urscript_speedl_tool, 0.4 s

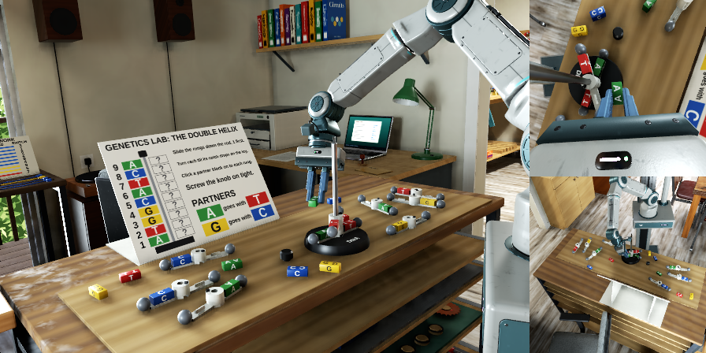R 105 298 1050, -19 91 -37, -90 -1 44, 17. Camera 401, -1 22 98, 100 6 0

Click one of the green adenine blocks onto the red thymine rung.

speedl(in_tool([-0.019, -0.099, -0.019, 0.20, 0.01, -0.40]), a=5)
rq_move(254)
